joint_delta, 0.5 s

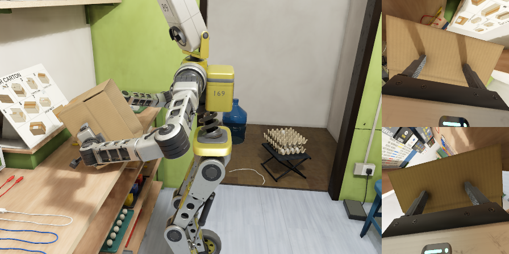R joints 30 28 -42 103 103 -43 59, 433 45 177, 13 98 -12, -48 -5 -88, 90. L joints -3 77 -17 102 165 -53 13, 404 258 178, 34 -93 -13, 48 5 88, 90. Torso joints 434. Base. Camera -49 1323 675, 7 -92 -38, -100 -8 1

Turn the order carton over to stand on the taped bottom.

R565515409543300544900499 L598526420493413521752499 B500500500
